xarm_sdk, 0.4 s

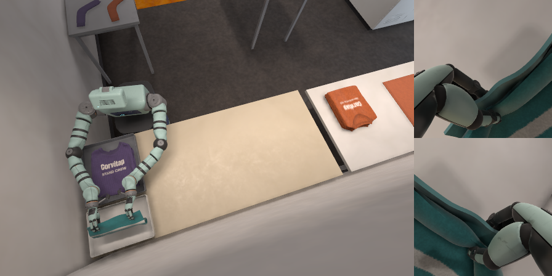R 884 -135 219, 84 12 -54, 53 7 84, 11, tips 14 29 103, 18 53 105, 3 52 104. L 855 46 220, 84 7 -54, -53 -4 -84, 7, tips 13 -24 106, 20 -43 105, 3 -43 105. Base. Camera 869 441 1430, -33 7 -94, 14 99 3
right.set_servo_cartesian([883.7, -134.8, 219.5, 122.4, -0.1, 98.1])
right.set_gripper_position(115)
right.move_thumb(13.7, 28.8, 103.2)
right.move_index(18.4, 52.5, 104.6)
right.move_middle(3.2, 52.0, 103.6)
left.set_servo_cartesian([855.3, 46.2, 220.2, -122.4, 0.0, -85.5])
left.set_gripper_position(69)
left.move_thumb(13.2, -23.7, 105.9)
left.move_index(19.6, -42.6, 105.5)
left.move_middle(3.0, -42.9, 105.0)
base.move(0.0, 0.0, 0.0)

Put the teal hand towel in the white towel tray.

right.set_servo_cartesian([883.9, -133.6, 219.5, 122.4, 0.0, 98.1])
right.set_gripper_position(0)
right.move_thumb(14.5, 41.2, 98.9)
right.move_index(17.7, 43.4, 101.7)
right.move_middle(3.2, 49.8, 102.9)
left.set_servo_cartesian([855.5, 47.5, 219.9, -122.5, 0.0, -85.6])
left.set_gripper_position(0)
left.move_thumb(14.7, -47.6, 97.8)
left.move_index(16.5, -30.6, 100.1)
left.move_middle(3.9, -37.6, 101.9)
base.move(3.0, -7.5, 0.0)
